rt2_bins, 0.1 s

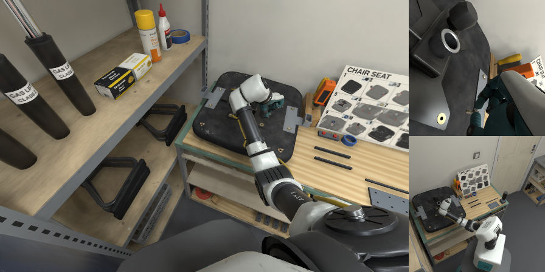R 481 -482 156, -28 -27 -92, 57 -82 7, 0, tips 18 35 106, 19 55 108, 6 44 67, -10 41 60, -21 40 54. Base. Head -20 50. Camera 73 -30 677, 59 -22 -78, -34 -94 0

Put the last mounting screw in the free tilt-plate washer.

0 127 128 127 125 131 126 255 128 128 128 128 128 128 128 128 128 128 128 128 128 128 128 128 128 128 128 128
